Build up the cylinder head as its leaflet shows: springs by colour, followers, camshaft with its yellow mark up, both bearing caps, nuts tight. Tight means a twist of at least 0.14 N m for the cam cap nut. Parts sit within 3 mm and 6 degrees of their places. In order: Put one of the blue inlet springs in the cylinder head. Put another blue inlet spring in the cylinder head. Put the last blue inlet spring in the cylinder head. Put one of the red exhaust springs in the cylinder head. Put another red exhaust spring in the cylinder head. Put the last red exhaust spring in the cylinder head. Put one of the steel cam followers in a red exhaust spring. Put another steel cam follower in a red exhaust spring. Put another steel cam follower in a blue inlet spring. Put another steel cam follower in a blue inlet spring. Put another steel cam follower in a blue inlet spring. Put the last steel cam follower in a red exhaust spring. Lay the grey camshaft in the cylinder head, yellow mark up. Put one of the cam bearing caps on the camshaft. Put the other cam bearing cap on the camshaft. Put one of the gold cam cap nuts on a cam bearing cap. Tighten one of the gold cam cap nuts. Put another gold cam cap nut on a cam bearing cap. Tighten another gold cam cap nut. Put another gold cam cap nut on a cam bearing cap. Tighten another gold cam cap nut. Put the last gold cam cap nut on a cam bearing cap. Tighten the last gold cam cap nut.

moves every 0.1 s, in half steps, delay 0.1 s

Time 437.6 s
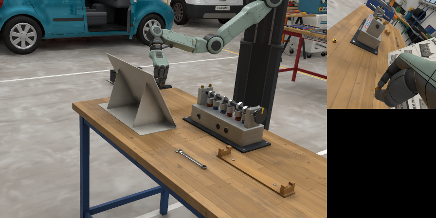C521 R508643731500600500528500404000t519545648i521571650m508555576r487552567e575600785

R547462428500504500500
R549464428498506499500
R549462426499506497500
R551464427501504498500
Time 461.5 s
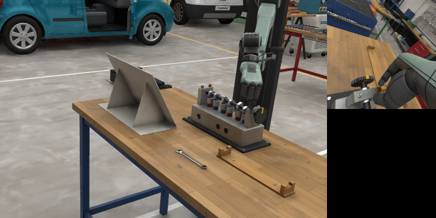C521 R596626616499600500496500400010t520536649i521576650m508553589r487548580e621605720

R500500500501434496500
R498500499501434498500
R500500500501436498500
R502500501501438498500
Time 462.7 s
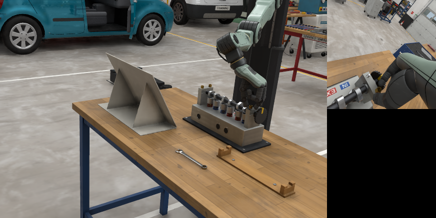C521 R597627616500600500591500458010t520536649i521576650m508553589r487548580e604568702

hold
Rt500501500
R497500501t500505500i500496500
hold
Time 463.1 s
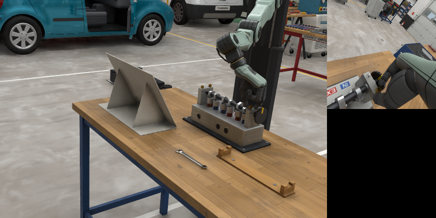C521 R597627616500600500591500458009t520536649i521576650m508553589r487548580e604567702

Rt500505500i500496500
Rt500504500i501496500
Rt500504500i501496500
Rt500501500i500499500
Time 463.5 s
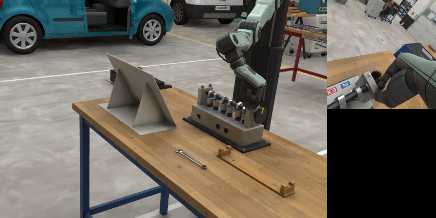C521 R597627616500600500591500458001t520541649i522571650m508553589r487548580e604567702

R500500500500502500500t501509497i501492497m500499499r500500498
R500502500500510500500t501517494i502484494m500500496r500500496
R500502500500518500500t502523491i504479491
R500500500500530500500m500500496r500500496
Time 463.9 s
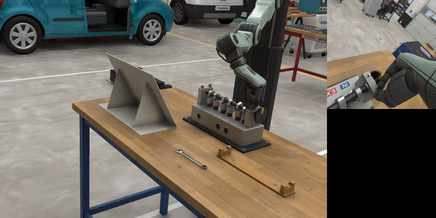C521 R597627616500600500588500453000t519543648i522570650m508553587r487548577e604570703

R500500500500540500500i504479492m500500496r500500497
R500500500500546500500m500500496r500500497
R500500500500552500500t504521492m500500496r500501497
R500500500500554500500
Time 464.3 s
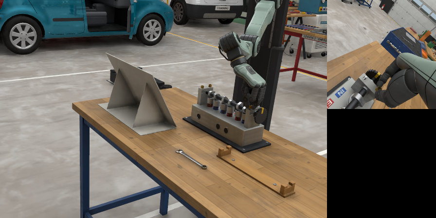C521 R596627616500600500570500428000t518544648i524569650m508553582r487548573e607585709

R500500500500552500500t505521492m500500496r500501497
R500500500500552500500
R500500500500554500500t506522492m500501497r500501497
R500500500500554500500
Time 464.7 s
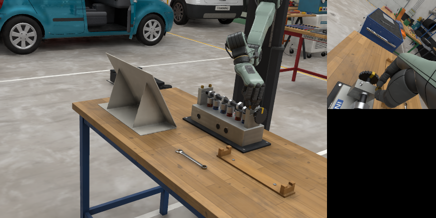C521 R596627616501600500535500406000t519544648i524569650m508553577r487550569e613597716

R500500500499552502500
R500500500501552503500r499501499
R501500498502554501500
R501500498500554500500
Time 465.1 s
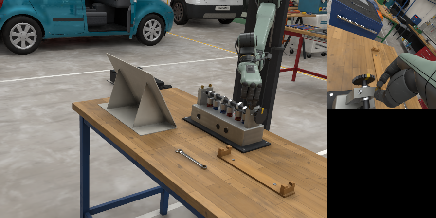C521 R596627617501600500495500400000t520543648i524569650m508554576r486551567e619604720

R501500498499552502500
R501500498501552503500
R501500498502554501500
R501500498502554501500t506522492i501480492
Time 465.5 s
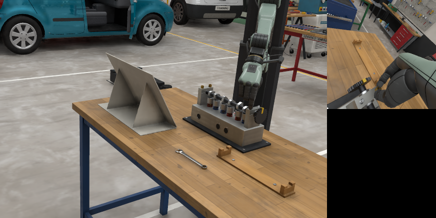C521 R596627617501600499456500410000t519543648i524569650m508554576r486551567e626607721

R501498498501552503500
R501498498501552503500
R501500498502554501500
R501498498502554501500
